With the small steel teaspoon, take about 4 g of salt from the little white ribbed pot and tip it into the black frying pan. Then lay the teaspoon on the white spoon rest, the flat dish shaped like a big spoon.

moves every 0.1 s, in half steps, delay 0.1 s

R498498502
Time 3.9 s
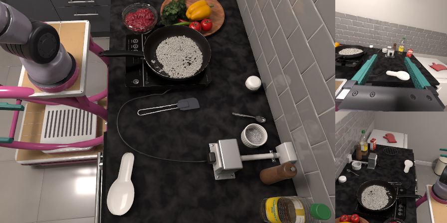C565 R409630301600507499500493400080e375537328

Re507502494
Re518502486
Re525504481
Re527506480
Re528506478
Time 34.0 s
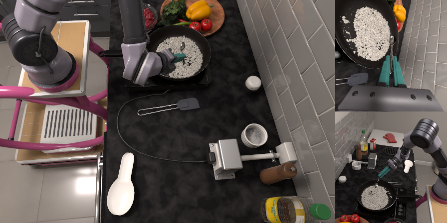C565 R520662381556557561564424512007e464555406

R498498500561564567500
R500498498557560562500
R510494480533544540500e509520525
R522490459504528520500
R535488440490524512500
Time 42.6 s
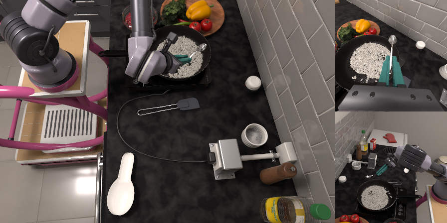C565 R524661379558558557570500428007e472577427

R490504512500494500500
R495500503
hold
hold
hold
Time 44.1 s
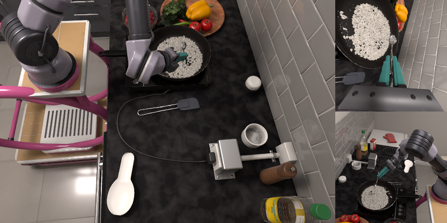C565 R522662382555558560548419533007e467563416

R498496500439436433500e492482479
R498498500444440438500e492482479
R498498500464464462500
R498498502490490490500
R496498503518518519500
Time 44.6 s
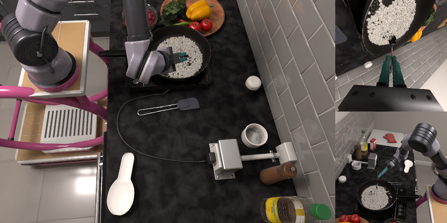C565 R522662382555558560478441578007e465558411

R498498500539540541500
R498498500550554555500
R498496500557560562500e509524527
R498496500560562563500
R498498500557560560500
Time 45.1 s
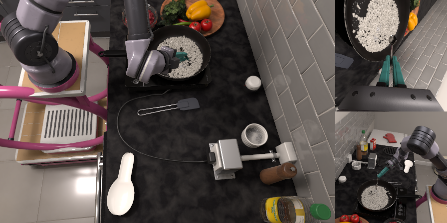C565 R522662382555558560530419551007e466562415

R500490490535546534500
R505482476509530504500
R511476463498526488500e495510524
R515476454495530485500
R516480448495534485500
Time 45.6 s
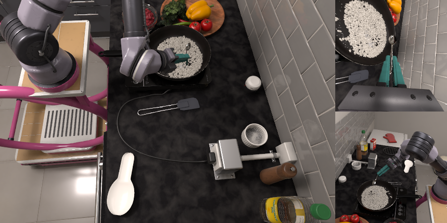C565 R523659377565556552560421510007e467566421

R519484445495534485500
R521488445497536486500
R525492444500538490500e517558543
R527496443502538491500e518568547
R531500443503538493500e515568544
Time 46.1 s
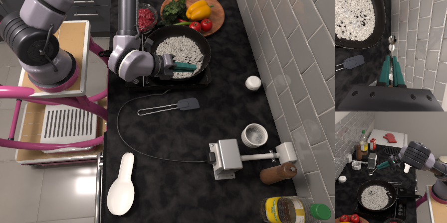C565 R529656362584548526551414494007e469575429

R534502444504538497500
R534504444504540501500
R536506446507540503500
R538508447507538507500
R540510447508538509500
